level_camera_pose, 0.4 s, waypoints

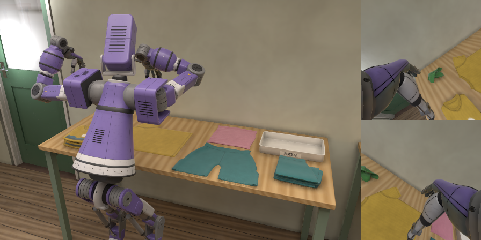R -171 502 1711, 0 100 0, 37 0 93, 96, tips 15 -12 123, 21 106 124, 4 106 125, -13 107 122. L -614 461 1808, 0 100 0, -37 0 -93, 96, tips 15 12 123, 21 -106 124, 4 -106 125, -13 -107 122. Base. Camera 879, -1 39 92, 100 1 0
R457626678500600500537500593096t500500500i500500500m500500500r500500500 L347615702500600500463500407096t500500500i500500500m500500500r500500500 B500500500

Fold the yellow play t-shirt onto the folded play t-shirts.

B508510507
